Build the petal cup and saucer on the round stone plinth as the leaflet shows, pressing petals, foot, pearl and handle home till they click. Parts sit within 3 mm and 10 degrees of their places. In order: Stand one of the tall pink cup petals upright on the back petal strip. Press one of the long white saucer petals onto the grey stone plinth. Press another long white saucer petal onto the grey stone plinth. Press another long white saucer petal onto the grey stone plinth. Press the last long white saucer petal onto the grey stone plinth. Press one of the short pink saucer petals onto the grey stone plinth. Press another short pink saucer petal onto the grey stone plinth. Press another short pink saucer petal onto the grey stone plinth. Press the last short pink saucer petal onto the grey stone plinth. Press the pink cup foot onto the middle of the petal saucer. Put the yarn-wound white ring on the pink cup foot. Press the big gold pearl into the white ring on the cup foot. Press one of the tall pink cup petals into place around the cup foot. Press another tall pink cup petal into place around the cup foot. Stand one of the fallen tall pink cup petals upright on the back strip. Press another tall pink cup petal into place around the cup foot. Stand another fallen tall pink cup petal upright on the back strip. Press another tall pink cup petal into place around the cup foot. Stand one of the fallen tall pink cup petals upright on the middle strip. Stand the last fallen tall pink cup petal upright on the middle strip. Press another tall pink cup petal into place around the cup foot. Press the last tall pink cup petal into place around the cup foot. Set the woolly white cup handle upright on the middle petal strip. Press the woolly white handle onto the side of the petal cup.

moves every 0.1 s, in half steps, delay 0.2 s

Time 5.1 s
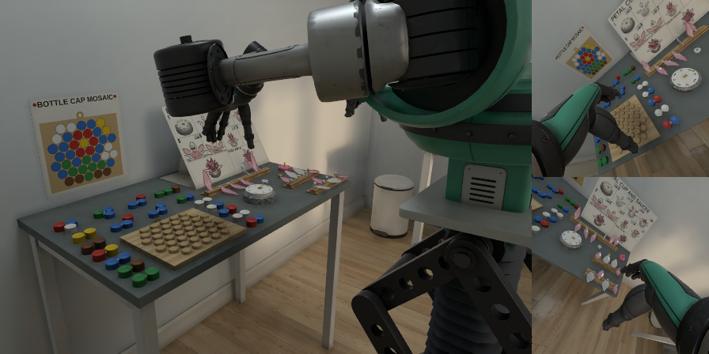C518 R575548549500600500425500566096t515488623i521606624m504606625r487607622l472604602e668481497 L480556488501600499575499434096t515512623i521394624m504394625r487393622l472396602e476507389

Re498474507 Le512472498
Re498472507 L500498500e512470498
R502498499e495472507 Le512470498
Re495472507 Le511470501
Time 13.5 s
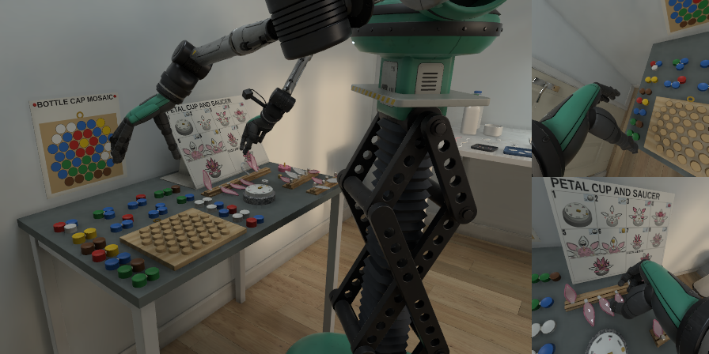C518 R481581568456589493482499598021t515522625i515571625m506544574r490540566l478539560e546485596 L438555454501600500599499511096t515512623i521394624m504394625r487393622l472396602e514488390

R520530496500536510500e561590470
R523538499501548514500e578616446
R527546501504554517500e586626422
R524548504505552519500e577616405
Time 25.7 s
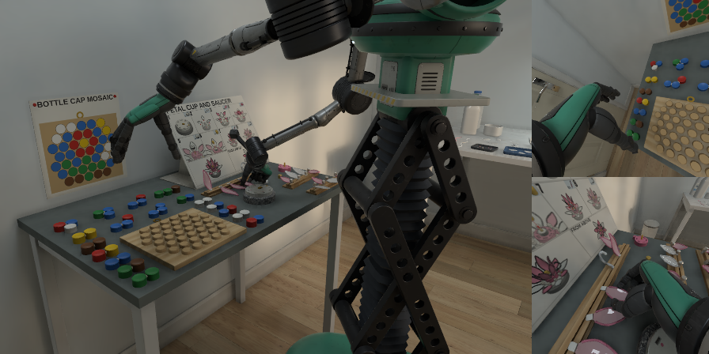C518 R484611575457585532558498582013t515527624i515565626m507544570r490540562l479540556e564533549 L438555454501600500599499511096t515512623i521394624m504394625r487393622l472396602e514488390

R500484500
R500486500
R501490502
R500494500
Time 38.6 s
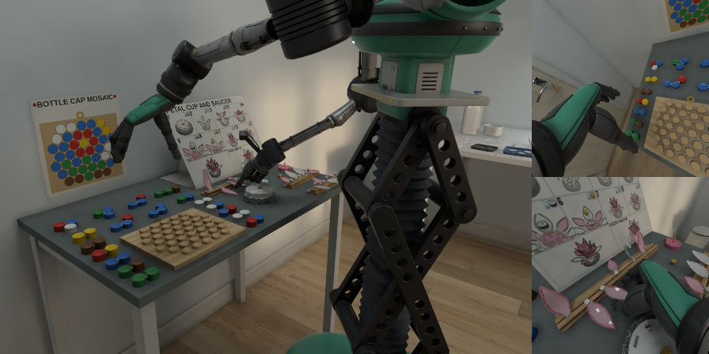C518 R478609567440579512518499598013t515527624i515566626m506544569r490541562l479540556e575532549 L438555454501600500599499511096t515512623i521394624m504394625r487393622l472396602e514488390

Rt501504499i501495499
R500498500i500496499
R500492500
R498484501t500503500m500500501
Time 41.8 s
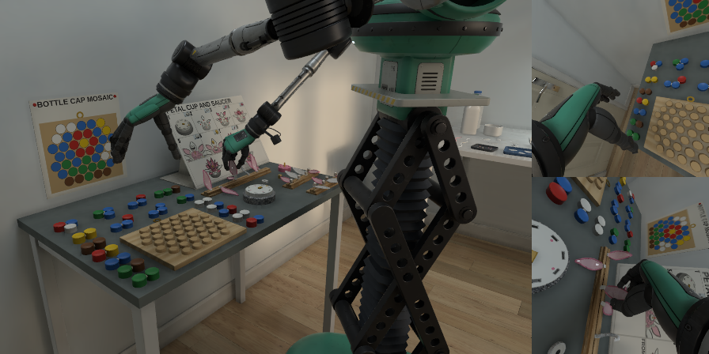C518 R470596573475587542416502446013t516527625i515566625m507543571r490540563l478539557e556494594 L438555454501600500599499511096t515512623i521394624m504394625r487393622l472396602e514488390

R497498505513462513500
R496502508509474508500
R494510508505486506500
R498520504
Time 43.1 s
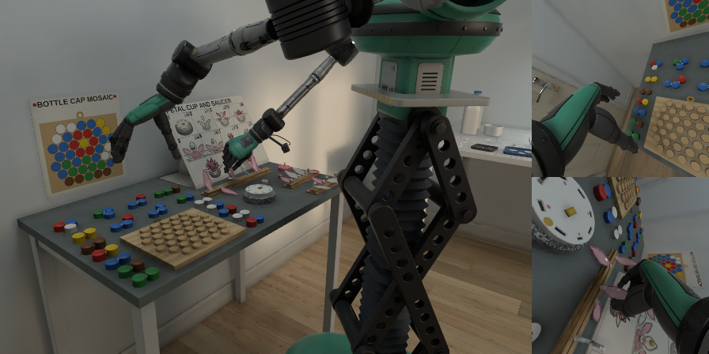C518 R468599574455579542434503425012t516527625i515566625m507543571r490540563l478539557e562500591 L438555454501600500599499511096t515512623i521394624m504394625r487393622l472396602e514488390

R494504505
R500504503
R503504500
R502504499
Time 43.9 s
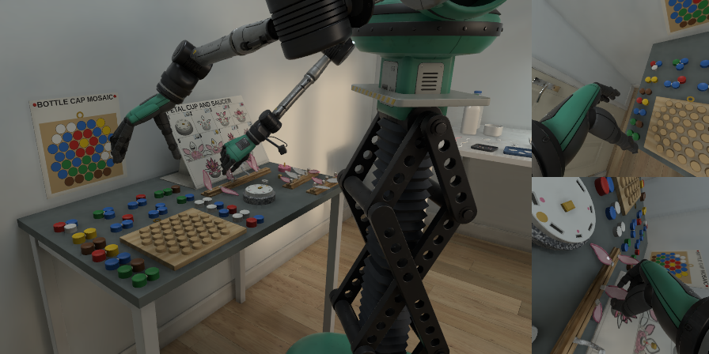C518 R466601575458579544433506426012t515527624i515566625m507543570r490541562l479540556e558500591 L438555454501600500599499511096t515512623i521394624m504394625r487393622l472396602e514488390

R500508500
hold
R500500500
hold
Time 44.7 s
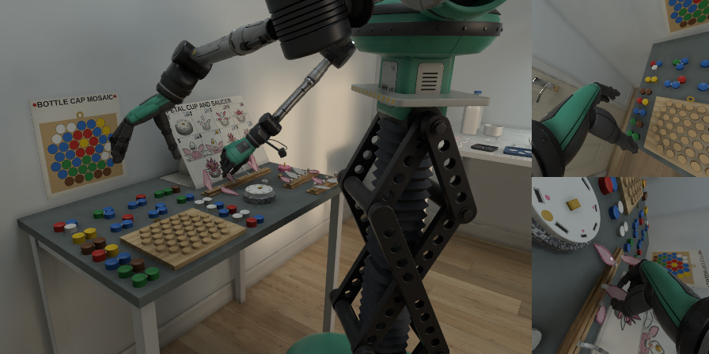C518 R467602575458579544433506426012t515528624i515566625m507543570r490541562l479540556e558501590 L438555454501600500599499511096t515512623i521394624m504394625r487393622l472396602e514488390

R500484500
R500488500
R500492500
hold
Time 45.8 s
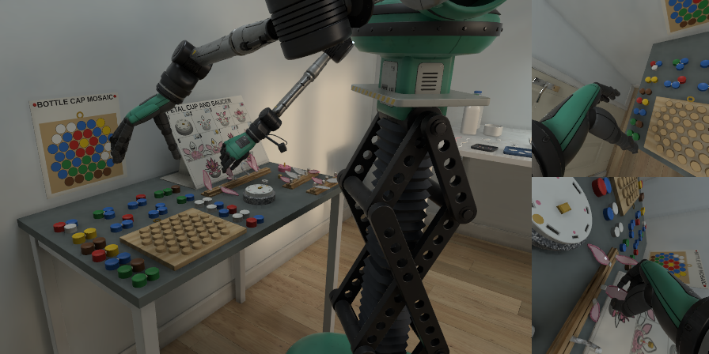C518 R466599575458579544433506426012t515528624i515566625m507543570r490541562l479540556e558498592 L438555454501600500599499511096t515512623i521394624m504394625r487393622l472396602e514488390

R497498497509504508500
R499500496512506511500
R499500496513506513500
R500500497512506511500
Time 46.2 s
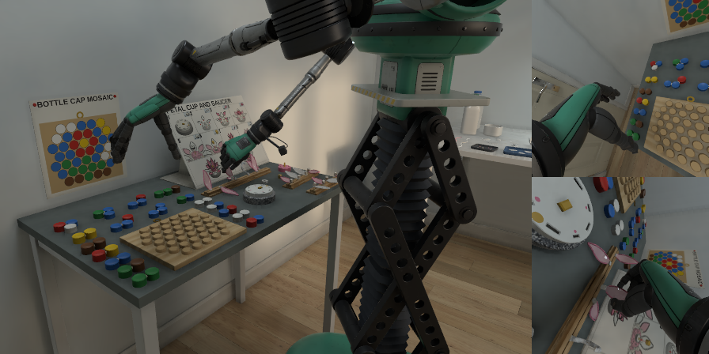C518 R466598575455574550431507428012t515528624i515566625m507543570r490541562l479540556e559500591 L438555454501600500599499511096t515512623i521394624m504394625r487393622l472396602e514488390

R500500497509504508500
R499500498505502506500
hold
R500500500501500502500
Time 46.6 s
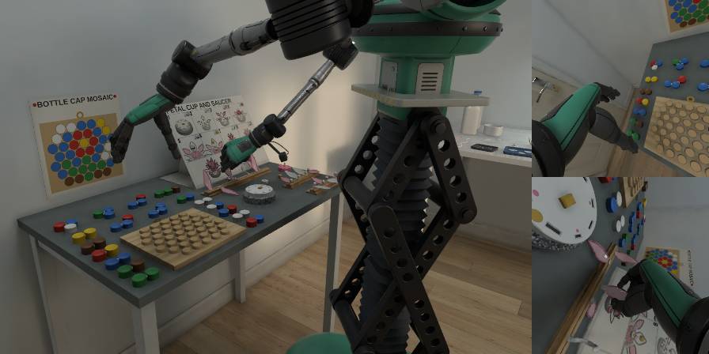C518 R466598574453567557428507431012t515528624i515566625m507543570r490541562l479540556e561504589 L438555454501600500599499511096t515512623i521394624m504394625r487393622l472396602e514488390

hold
hold
hold
R503502500
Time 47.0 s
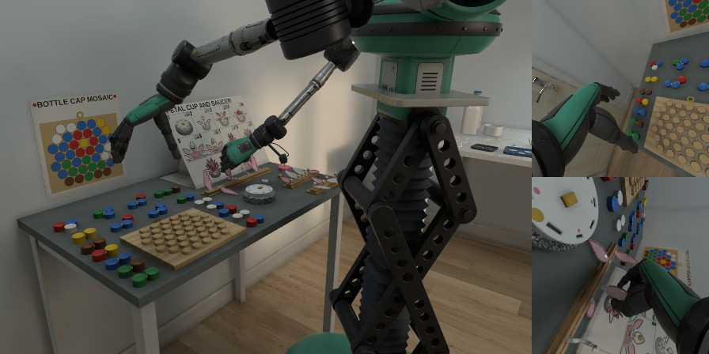C518 R466598574452566558428507431012t515528624i515566625m507543570r490541562l479540556e562504588 L438555454501600500599499511096t515512623i521394624m504394625r487393622l472396602e514488390

R507504499
R510506500500500497500
R504506499
R500508500
R500512500
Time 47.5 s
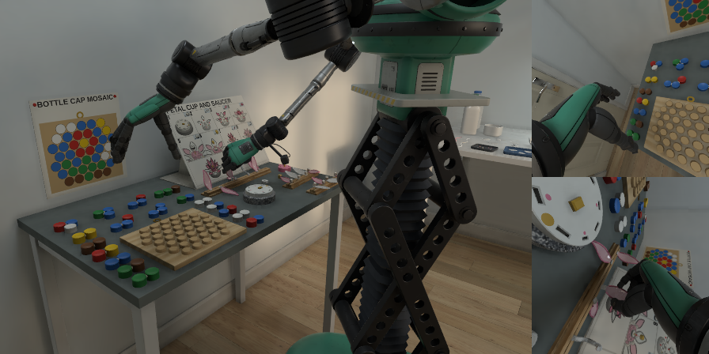C518 R467599574453567558428508431012t515528624i515566625m507543570r490541562l479540556e562504588 L438555454501600500599499511096t515512623i521394624m504394625r487393622l472396602e514488390

R500512500
R500512500
R502512499
Ri500498500
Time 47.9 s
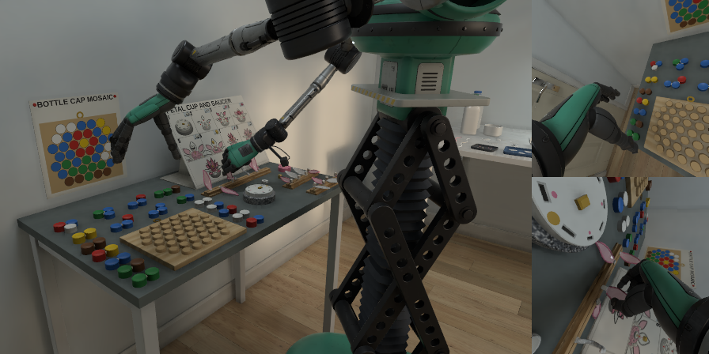C518 R467602574453567558428508431008t515530624i515563625m507543570r490541562l479540556e562507587 L438555454501600500599499511096t515512623i521394624m504394625r487393622l472396602e514488390

R500500500t500499501i500501501m500500505r500499504l500499503
Rt499502501i500498501
Rt499503501i500497501l500499503
Rt500505500i501495500
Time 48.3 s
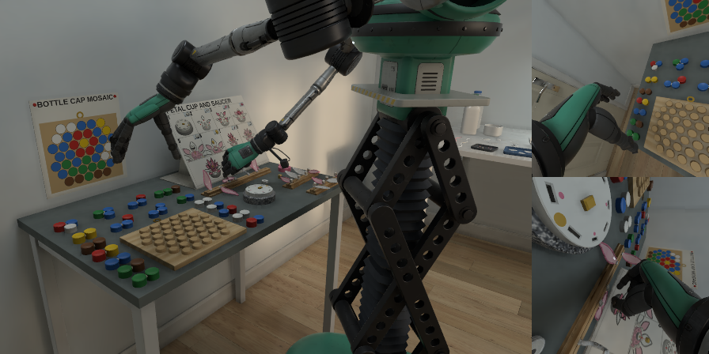C518 R467603574453567558428508431008t515530625i515564625m507543573r490540565l479539558e562507586 L438555454501600500599499511096t515512623i521394624m504394625r487393622l472396602e514488390

Rt500506500i501494500
Rt500506500i501494500
Rt500505500i500494500
Rt500504500i500495500
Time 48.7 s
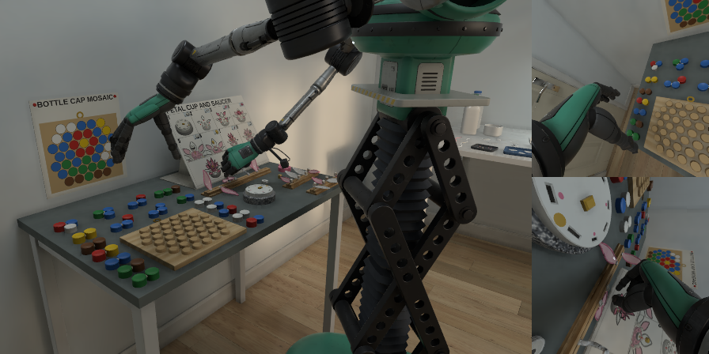C518 R467603574453567558428508431000t515536625i516557626m507543575r490540566l479539560e562507586 L438555454501600500599499511096t515512623i521394624m504394625r487393622l472396602e514488390

R500494500t500500499i500501500
R500488500i500504500
R502482496i500502500
R505478491t500501500i500501499
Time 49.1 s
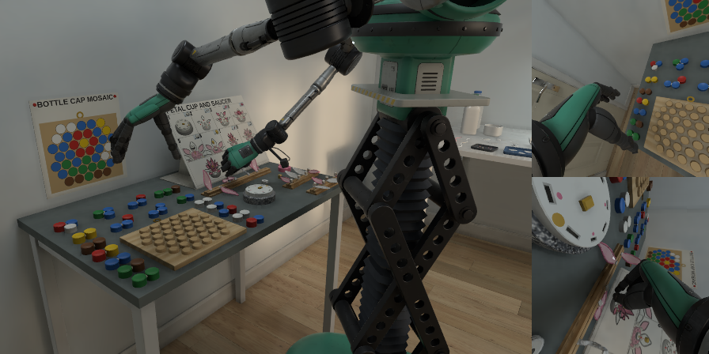C518 R467602574453567558428508431000t515539624i516553626m507543575r490540566l479539560e562506587 L438555454501600500599499511096t515512623i521394624m504394625r487393622l472396602e514488390

R511478475497496500500t500496500i499506499
R515484462497492500500t500491500i499510499
R519494445492480499500t500485500i499516499
R525502436487470497500t500484500i499518500
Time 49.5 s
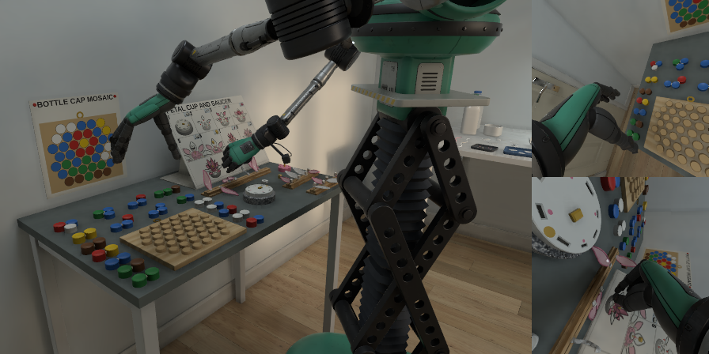C518 R469598570451567556430507429000t515535624i516556625m507543575r490540566l479539560e563503589 L438555454501600500599499511096t515512623i521394624m504394625r487393622l472396602e514488390

R524508438485466497500
R519510445487470497500
R512514461492480496500
R504516473496490498500
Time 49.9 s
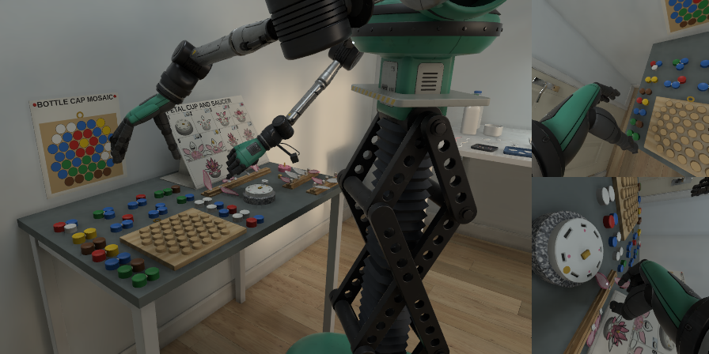C518 R473599557442572538446502416023t515520624i515573625m507543575r490540566l479539560e567504588 L438555454501600500599499511096t515512623i521394624m504394625r487393622l472396602e514488390

R499514486497496500500
R498510494
hold
hold
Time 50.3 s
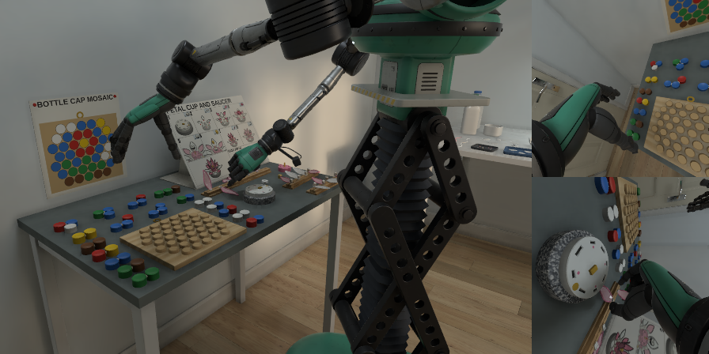C518 R473602553441573534450500413024t515519624i515574625m507543575r490540566l479539560e568508586 L438555454501600500599499511096t515512623i521394624m504394625r487393622l472396602e514488390

hold
R497500500
R493502498500498503500
R490506498
R494508499500500503500
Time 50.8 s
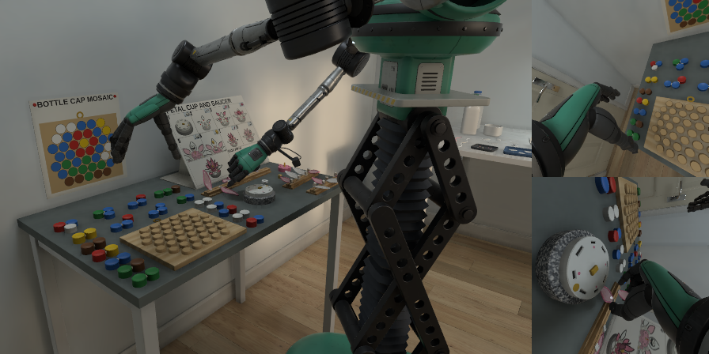C518 R472603553440573533451500413024t515519624i515574625m507543575r490540566l479539560e569509585 L438555454501600500599499511096t515512623i521394624m504394625r487393622l472396602e514488390

R494508502501502504500
R495512504
R493510504
R491508502500500503500
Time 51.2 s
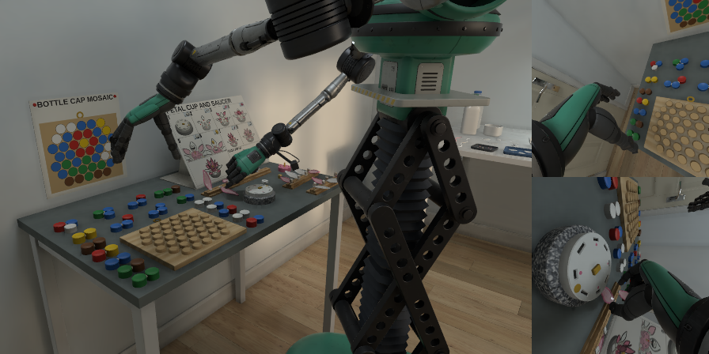C518 R471605554439572534450499413024t515519624i515574625m507543575r490540566l479539560e573515579 L438555454501600500599499511096t515512623i521394624m504394625r487393622l472396602e514488390

R493508501
R494510502
R493506504501500502500
R493508504
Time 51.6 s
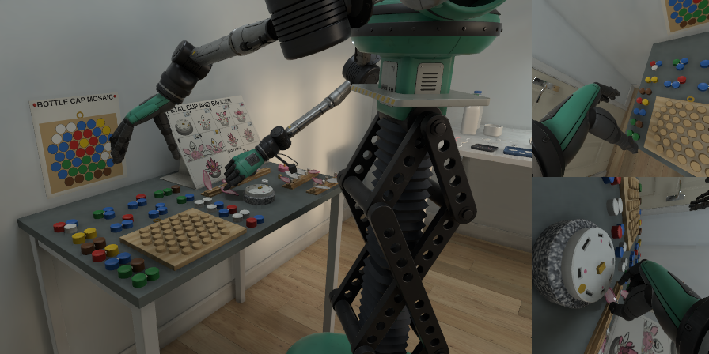C518 R470607554439571534450498413024t515519624i515574625m507543575r490540566l479539560e575520573 L438555454501600500599499511096t515512623i521394624m504394625r487393622l472396602e514488390

R494510502
R493508504e505520468
R493508504e504520471
R493508504e499516477
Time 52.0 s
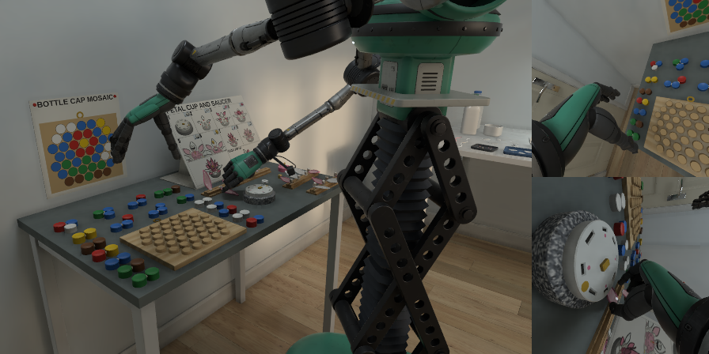C518 R469609555438571534450498413024t515519624i515574625m507543575r490540566l479539560e576523568 L438555454501600500599499511096t515512623i521394624m504394625r487393622l472396602e514488390

R493510504501500502500e494510487
R493508504
R491508505
R495508504
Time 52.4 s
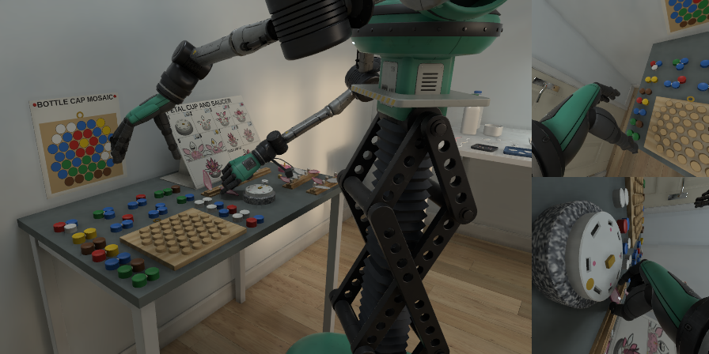C518 R467610555438571534450499413024t515519624i515574625m507543575r490540566l479539560e575526564 L438555454501600500599499511096t515512623i521394624m504394625r487393622l472396602e514488390

R498510501
R500510500
R500500500
hold
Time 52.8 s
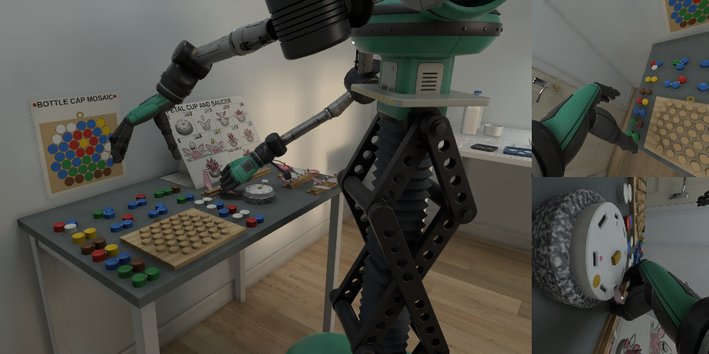C518 R467612556438570535450499413024t513519624i515574625m507543575r490540566l479539560e574527562 L438555454501600500599499511096t515512623i521394624m504394625r487393622l472396602e514488390

hold
Rt502501500
Rt502501501
hold
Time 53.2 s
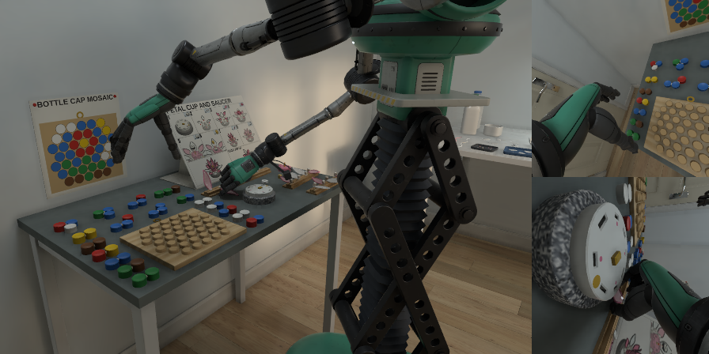C518 R467612556438570535450499413024t514519624i515574625m507543575r490540566l479539560e575527563 L438555454501600500599499511096t515512623i521394624m504394625r487393622l472396602e514488390

hold
Rt501506500i500495500
R499500498498500501500
Rt501507500
Rt501506500i500495500
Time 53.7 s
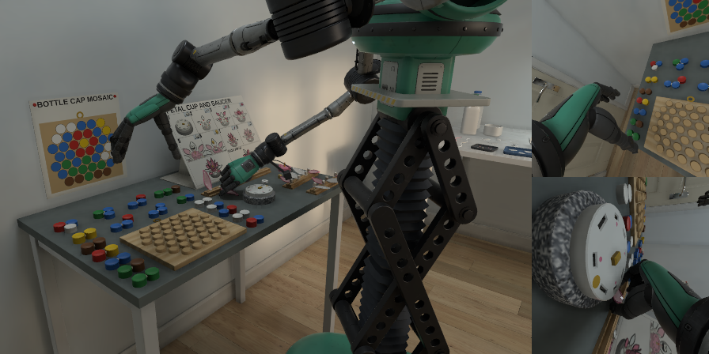C518 R467612556438570535450499413019t514523625i515571625m507543575r490540566l479539560e575527562 L438555454501600500599499511096t515512623i521394624m504394625r487393622l472396602e514488390

R500500500t502506500i500495500
Rt502506500i500495500
Rt501506500i500495500
Rt501504499i500497499m500500499r500500499
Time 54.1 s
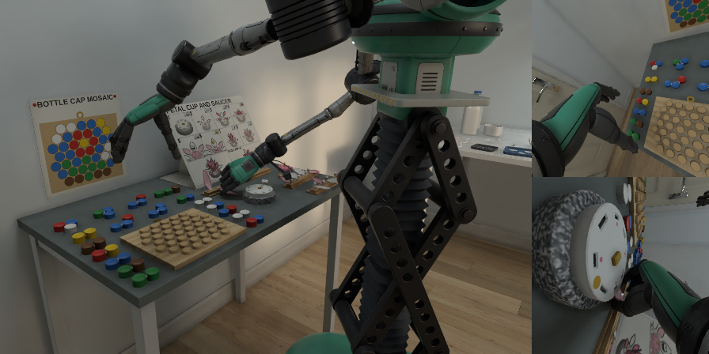C518 R467612556438570534450498413013t514527625i515566626m507543575r490540566l479539560e575527562 L438555454501600500599499511096t515512623i521394624m504394625r487393622l472396602e514488390

Rm500500498r500500498l500500498
Rt502504498m500500497r500500497
Rm500500497
Ri500498500m500500497r500501498l501501498
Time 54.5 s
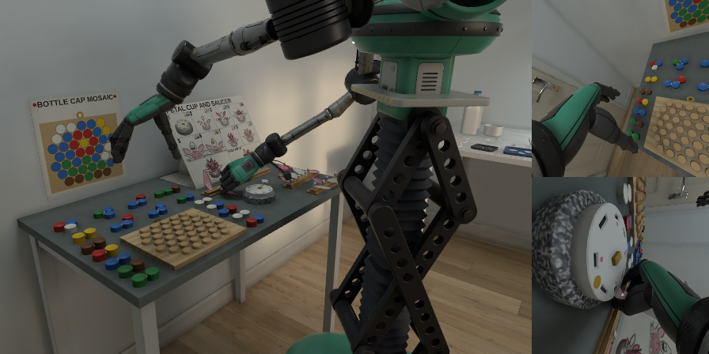C518 R467612556438570534450498413011t513528625i515565625m507543573r490540565l478539559e575527562 L438555454501600500599499511096t515512623i521394624m504394625r487393622l472396602e514488390

Ri500499500
hold
Rr500500499
R500496500
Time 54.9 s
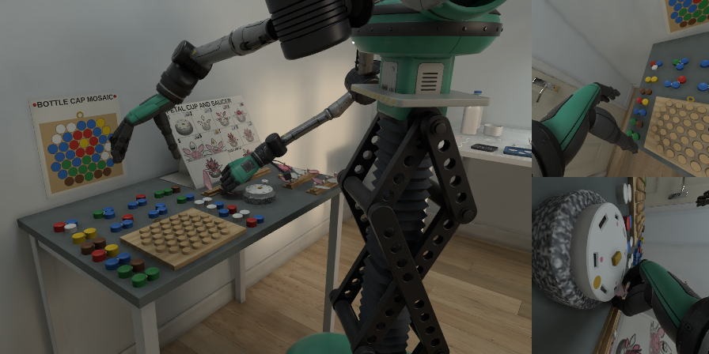C518 R467612556438570534450498413006t514532623i515562625m507544570r490541563l479540556e575527562 L438555454501600500599499511096t515512623i521394624m504394625r487393622l472396602e514488390

R500492500
R500500500
hold
hold
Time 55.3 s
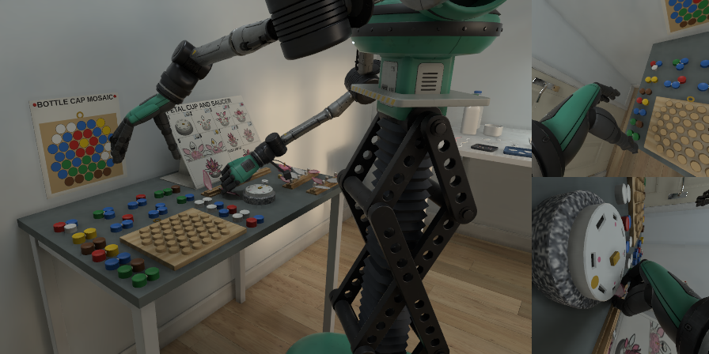C518 R467611556438570534450498413006t515532623i515562625m507544570r490541562l479540556e575527562 L438555454501600500599499511096t515512623i521394624m504394625r487393622l472396602e514488390

hold
hold
hold
hold
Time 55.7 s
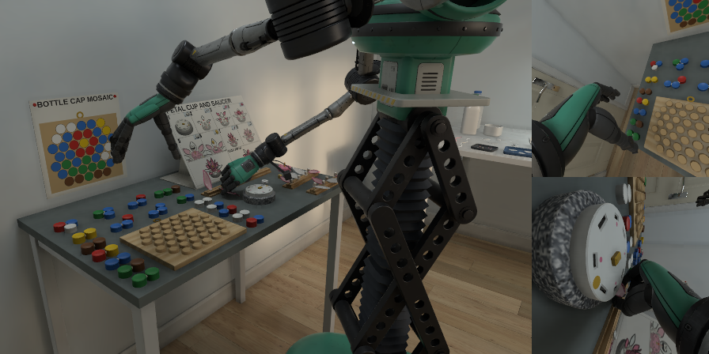C518 R467612556438570534450498413006t515532623i515562625m507544570r490541562l479540556e575527562 L438555454501600500599499511096t515512623i521394624m504394625r487393622l472396602e514488390

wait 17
Rt500497501i500503501m500500501r500500501l500500501
Rt500492501i500508501m499500502r500500502l500500502
Rt500488501i499511501
Rt500489501m500500502r500500502l500500502
Rt501491500m500500502r500500502
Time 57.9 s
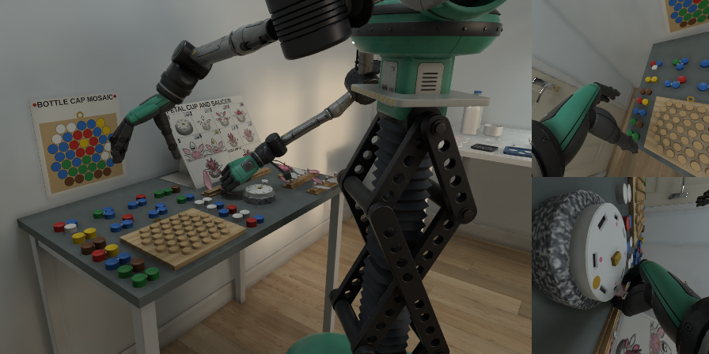C518 R467612556438570534450498413012t515528624i516567626m506543571r490541564l479540557e575527562 L438555454501600500599499511096t515512623i521394624m504394625r487393622l472396602e514488390

Rt501494500m500500502
Rt501495500l500499501
Rt501497500
hold
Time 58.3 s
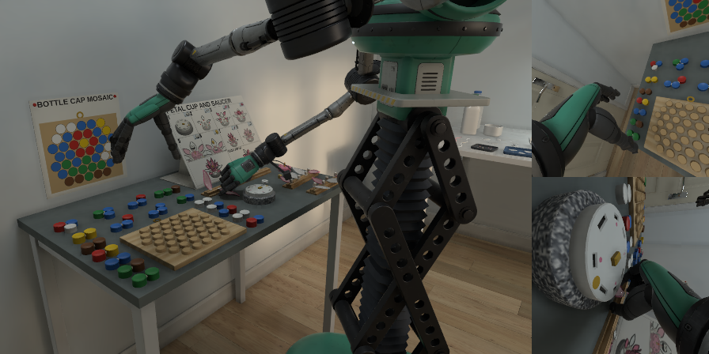C518 R467612556438570534450498413025t514518624i515574626m506543574r490541566l479540559e575527562 L438555454501600500599499511096t515512623i521394624m504394625r487393622l472396602e514488390

Rt501500500
R503496497
R506492498t502501500
R509486495t501502500
R513482494t500503500
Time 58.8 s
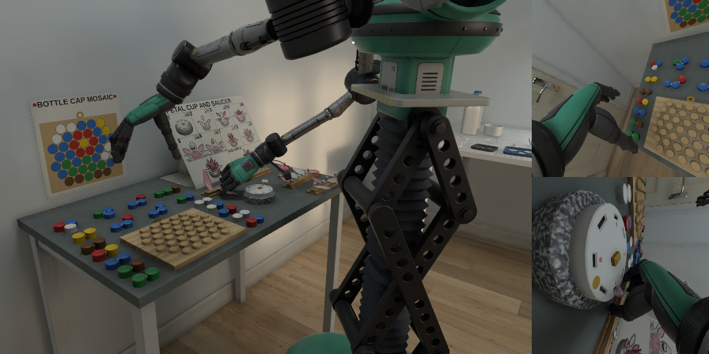C518 R467611555438570534450498413027t515517624i515574626m506543574r490541566l478539560e575527563 L438555454501600500599499511096t515512623i521394624m504394625r487393622l472396602e514488390

R516476492
R519474492
R516476492499500498500
R513484494
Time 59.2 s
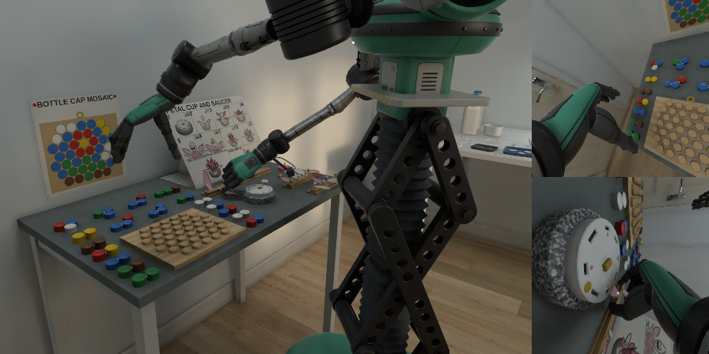C518 R470607554438570534450498413024t515520624i515574626m506543574r490541566l478539560e578522569 L438555454501600500599499511096t515512623i521394624m504394625r487393622l472396602e514488390

R507490496
R505496496
R502496499
hold
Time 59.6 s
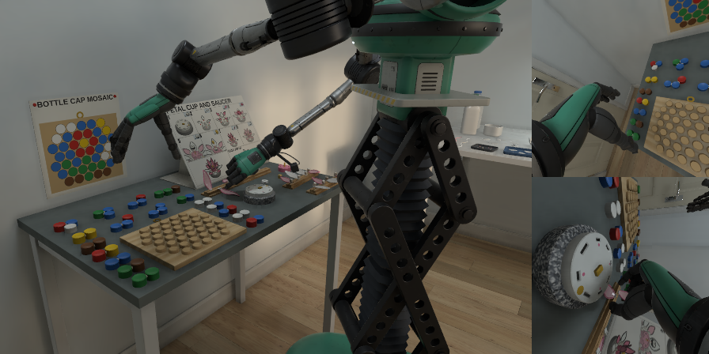C518 R472604553438571534450498413024t515520624i515574626m506543574r490541566l478539560e577518575 L438555454501600500599499511096t515512623i521394624m504394625r487393622l472396602e514488390

hold
hold
R495500497500496500500
R493504498500490500500e517528460
R496510501502484499500e521536447
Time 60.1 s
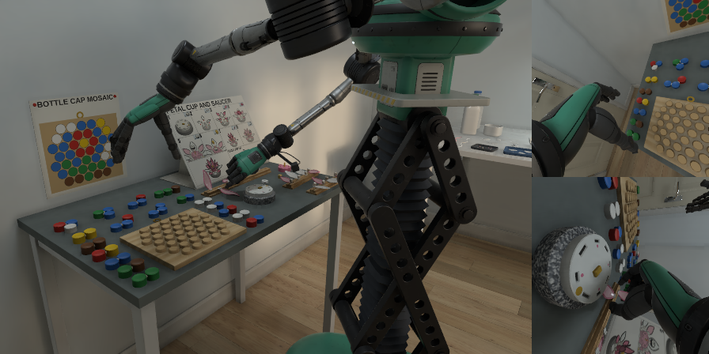C518 R472604553438571534450498413024t515520624i515574626m506543574r490541566l478539560e577518575 L438555454501600500599499511096t515512623i521394624m504394625r487393622l472396602e514488390

R501512504502482499500
R495510504500486500500
R494510502500490500500
R494510502500492500500
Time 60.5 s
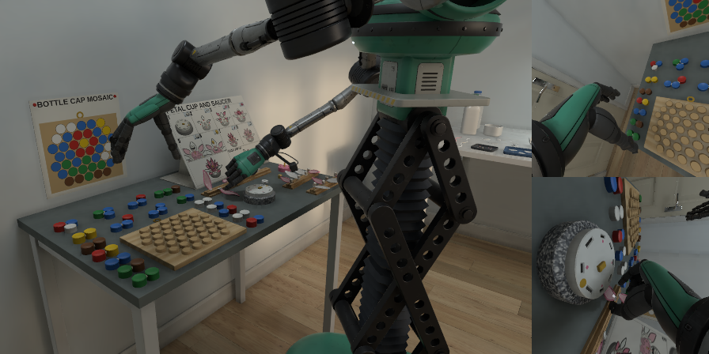C518 R471606553435571527460499408024t515520624i515574626m506543574r490541566l478539560e579523567 L438555454501600500599499511096t515512623i521394624m504394625r487393622l472396602e514488390

R494510502500492500500
R494508502500494500500
R493508504500496500500
R493508504
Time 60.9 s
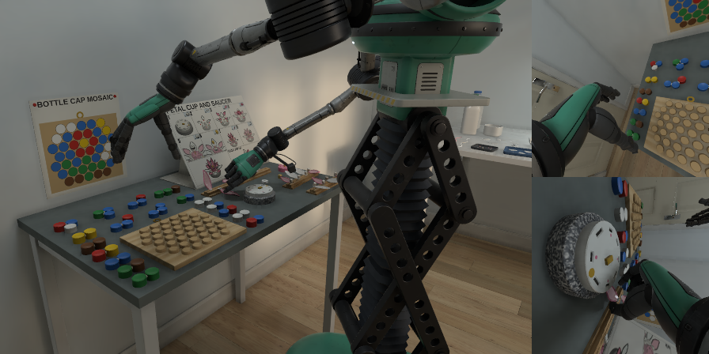C518 R470608553434571523465499406024t515520624i515574626m506543574r490541566l478539560e577525565 L438555454501600500599499511096t515512623i521394624m504394625r487393622l472396602e514488390

R491508502500498500500
R493508501
R496510501
R498510501
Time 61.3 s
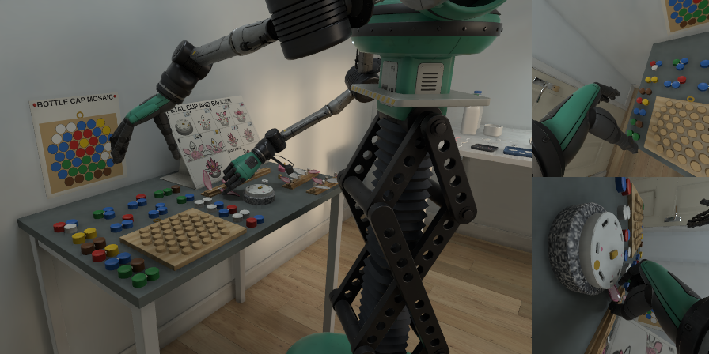C518 R468610554433571522467499406024t515520624i515574626m506543574r490541566l478539560e574526564 L438555454501600500599499511096t515512623i521394624m504394625r487393622l472396602e514488390

R500510500
hold
hold
R500498500
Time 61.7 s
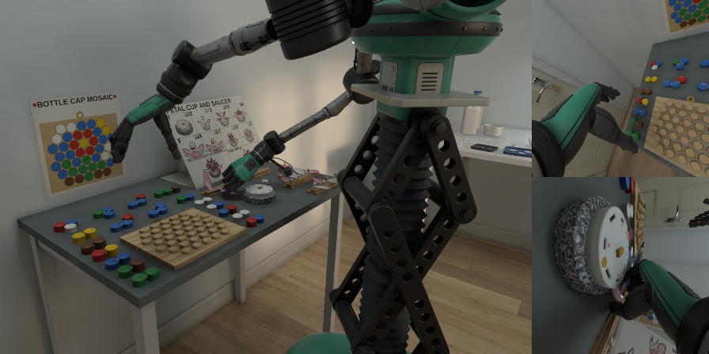C518 R468612554433571522467499406024t514520624i515574626m506543574r490541566l478539560e573527562 L438555454501600500599499511096t515512623i521394624m504394625r487393622l472396602e514488390

hold
hold
hold
hold
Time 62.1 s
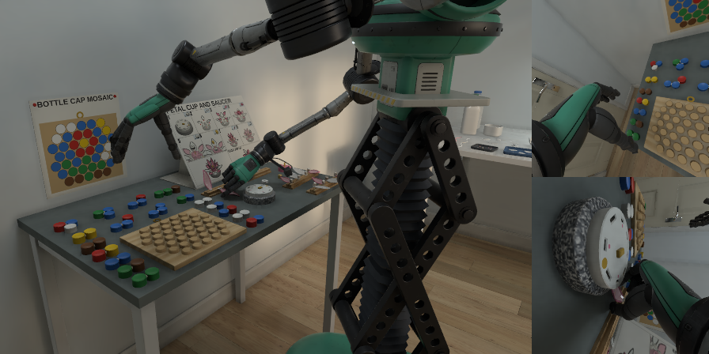C518 R468612554433571522467499406024t515520624i515574626m506543574r490541566l478539560e574527563 L438555454501600500599499511096t515512623i521394624m504394625r487393622l472396602e514488390

hold
R500500500t500504500i500493499
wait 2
Rt501504500i500495500
Rt501504500
Rt501504500i501496500
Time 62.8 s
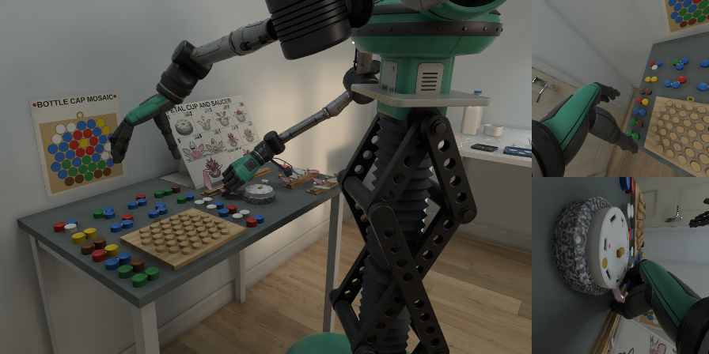C518 R468612554433571522467499406017t514523624i515567625m506543574r490541566l478539560e573527563 L438555454501600500599499511096t515512623i521394624m504394625r487393622l472396602e514488390

Rt501504500i501495500
Rt501501500i500499500
Rt501503499i500497499m500500499r500500499l501500499
Rm500500498r500500498l501501498
